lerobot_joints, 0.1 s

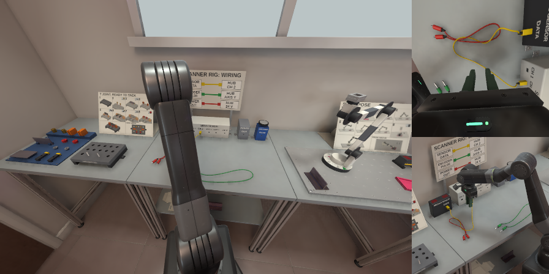R joints -14 33 72 3 72 -61, 595 78 127, 3 6 -100, 96 -28 1, 23. Torso joints 392. Base. Head -6 36. Camera -81 -8 589, 80 -8 -59, -10 -100 0
{"j1.pos": -14.0, "j2.pos": 33.4, "j3.pos": 72.2, "j4.pos": 3.2, "j5.pos": 72.1, "j6.pos": -60.7, "grip.pos": 21, "t1.pos": 391.9, "forward.pos": 0.0, "left.pos": 0.0, "turn_left.pos": 0.0, "pan.pos": -5.6, "tilt.pos": 36.1}

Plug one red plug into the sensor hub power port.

{"j1.pos": -16.7, "j2.pos": 32.0, "j3.pos": 74.5, "j4.pos": 4.8, "j5.pos": 72.0, "j6.pos": -77.3, "grip.pos": 21, "t1.pos": 391.9, "forward.pos": 0.1, "left.pos": 0.0, "turn_left.pos": 0.0, "pan.pos": -5.6, "tilt.pos": 36.1}
